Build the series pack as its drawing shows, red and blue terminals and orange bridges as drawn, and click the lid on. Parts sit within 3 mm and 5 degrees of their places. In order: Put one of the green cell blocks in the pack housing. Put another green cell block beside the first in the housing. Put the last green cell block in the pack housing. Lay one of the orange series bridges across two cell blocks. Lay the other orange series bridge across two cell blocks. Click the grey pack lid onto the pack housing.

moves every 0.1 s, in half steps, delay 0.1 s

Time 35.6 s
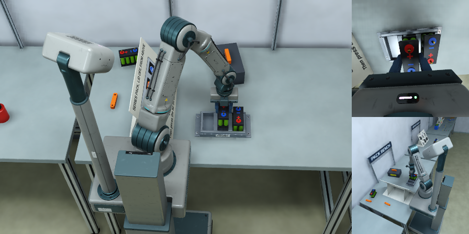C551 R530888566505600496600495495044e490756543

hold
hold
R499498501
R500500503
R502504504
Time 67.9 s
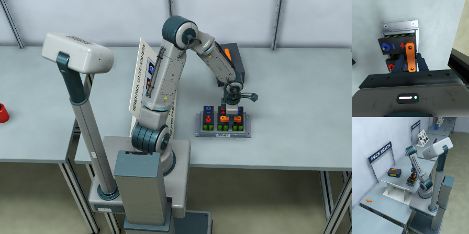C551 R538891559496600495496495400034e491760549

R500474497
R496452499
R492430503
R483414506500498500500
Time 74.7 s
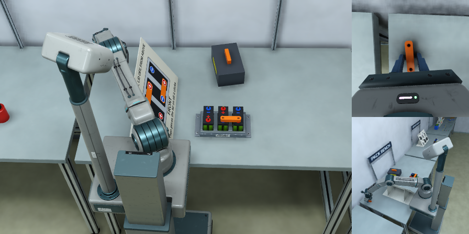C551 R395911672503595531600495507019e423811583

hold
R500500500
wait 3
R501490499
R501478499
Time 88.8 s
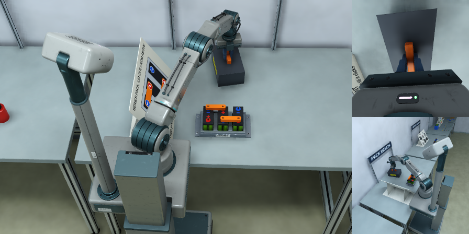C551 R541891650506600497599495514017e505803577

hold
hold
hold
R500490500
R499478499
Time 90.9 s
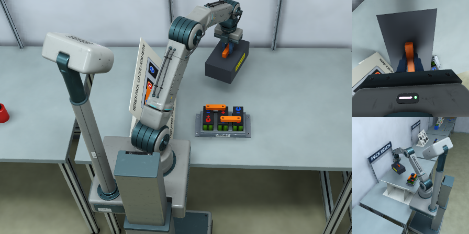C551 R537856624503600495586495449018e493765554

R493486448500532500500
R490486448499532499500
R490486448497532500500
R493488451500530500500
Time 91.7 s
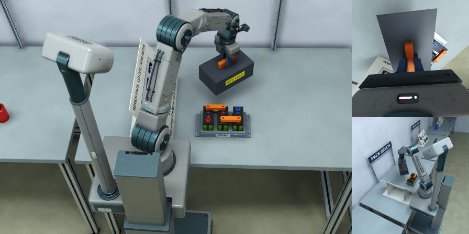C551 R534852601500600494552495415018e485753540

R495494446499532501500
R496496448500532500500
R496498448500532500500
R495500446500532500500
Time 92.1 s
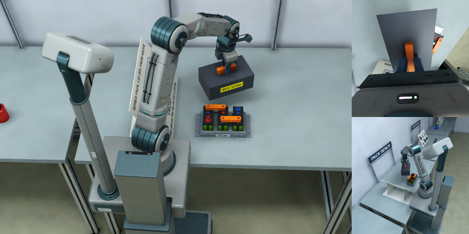C551 R533851590498600494529495405018e481749533

R493502448500532500500
R493506445500532500500
R493510445500530500500
R492516447499526501500
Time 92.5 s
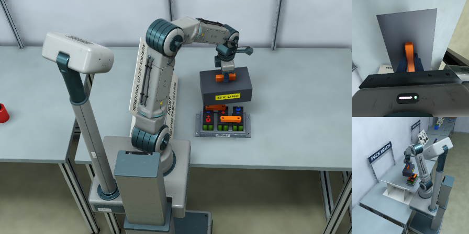C551 R532852578497600495505496400018e478746527

R492528449499516501500
R495538455
R496534472
R499524489
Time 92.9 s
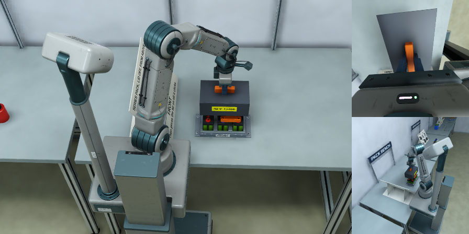C551 R531859568495600495495495400018e479745525

R499518499
R499516501
R499526501
R499538499
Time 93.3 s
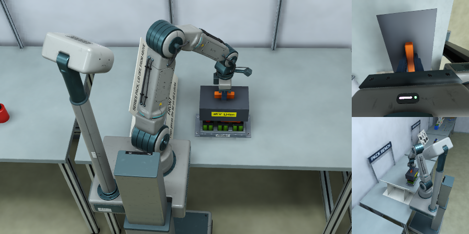C551 R531863567495600495495495400018e481747528

R500546500e524514522
R500548500e525516523
R500546500e524518527
R499544501e522516526
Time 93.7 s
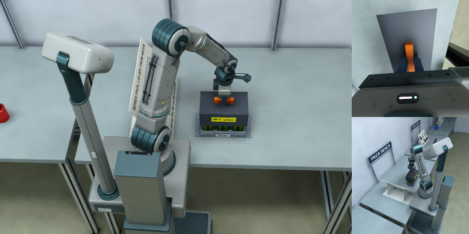C551 R530874567495600495495495400018e486750534

R499534501
R500520500
R501506499
hold
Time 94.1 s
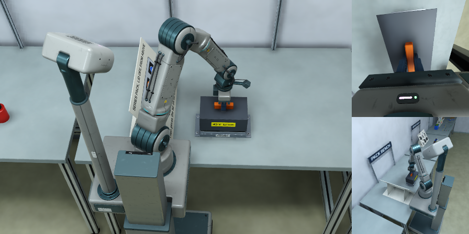C551 R530880567495600495495495400018e489752537

hold
hold
R499500499
R497504497500500497500
R497506497
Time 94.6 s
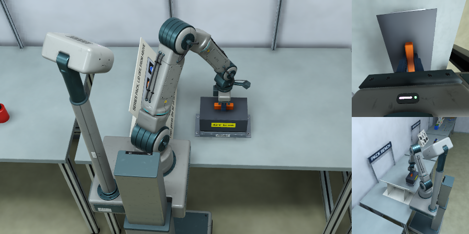C551 R530881567496600495495495400018e489752537

R499504499
R500504500
R500506500
R500506500
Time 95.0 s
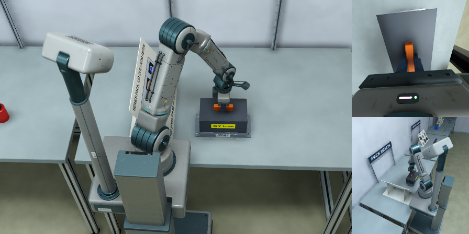C551 R530882567497600495495495400018e489753538

R501506499
R501506499
R500506500
R500506500
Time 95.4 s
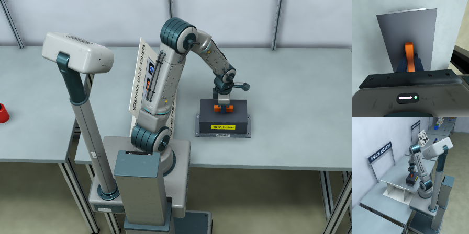C551 R530884567496600495495495400018e490754538

R500506500
R500506500
R500506500
hold
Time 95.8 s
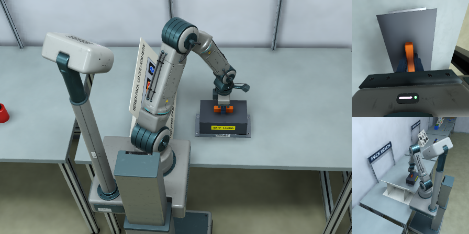C551 R530885567496600495495495400018e491754539

hold
R500506500
R500508500
R500510500
R499512499
R499514499
R499516499
R500518500
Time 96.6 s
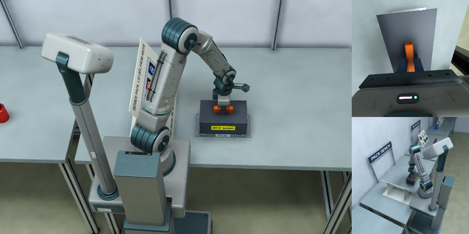C551 R530885567496600496495495400018e491754539

R499518499
R499520499
R499522499
hold
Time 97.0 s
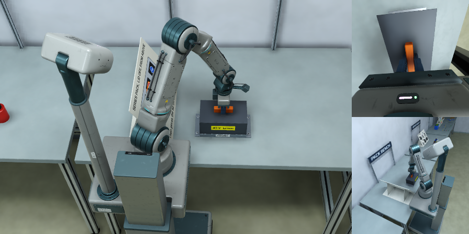C551 R530885567497600495495495400018e491754540

hold
hold
R499514499
R500508500
R500504500
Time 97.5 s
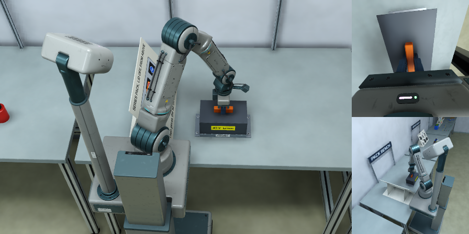C551 R530886567497600495495495400018e491755540

R500500500
R500498500
R500496500
hold
hold
R500498500
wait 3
R500500500500500500532
hold
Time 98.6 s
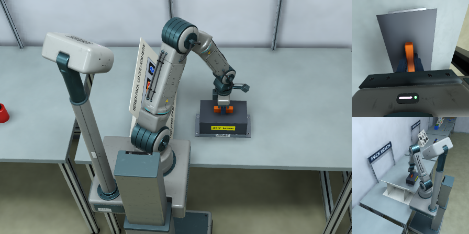C551 R530886567497600495495495400019e491754540

hold
hold
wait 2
R499490499500500500504
R499478499499500501513
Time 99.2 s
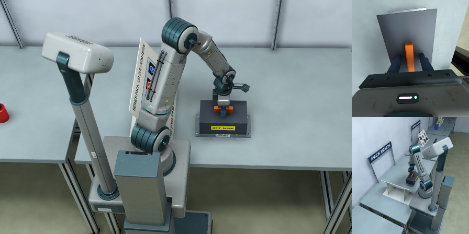C551 R530885567497600495495495400050e490754539

R499462499
R503448500500500500512
R501432499
R498424496500500500513
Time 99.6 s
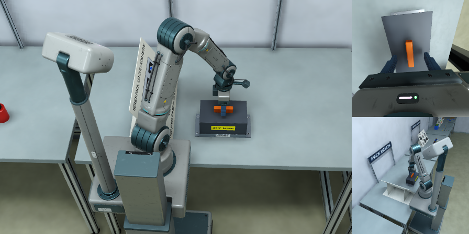C551 R530876567497600495495495400075e485749533

R497422494
R496424496500500500512
R497424494
R495424493499500501510
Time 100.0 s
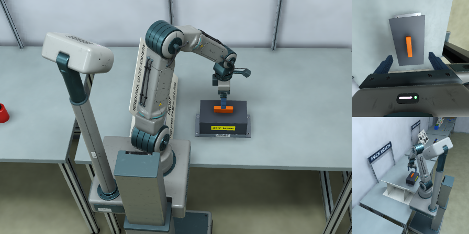C551 R530859566497600495495495400100e477744521

R493426493
R493428493
R492434490500500500500
R494442489
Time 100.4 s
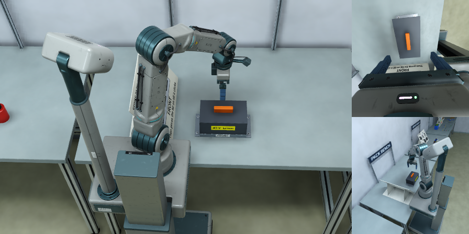C551 R528842564496600495495495400110e471741511

R497458492
R498476496
R500490497
hold
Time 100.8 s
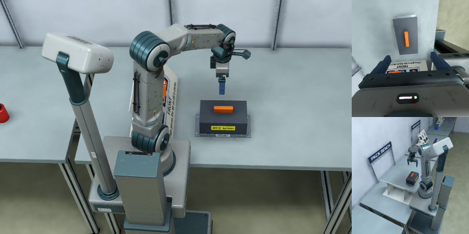C551 R527834562496600495495495400110e469740507

R500500500
hold
hold
hold
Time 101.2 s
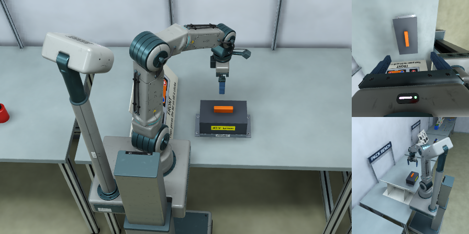C551 R527834562496600495495495400110e469740508

hold
hold
hold
hold
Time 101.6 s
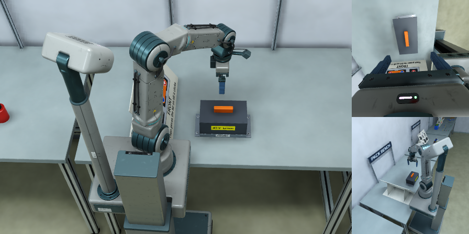C551 R527834562496600495495495400110e469740508

hold
hold
hold
hold
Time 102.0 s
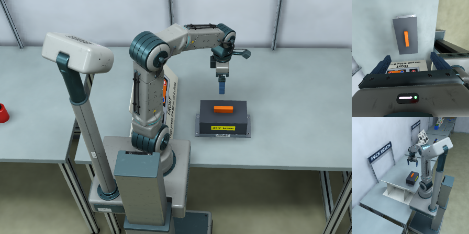C551 R527834562496600495495495400110e469740508

done
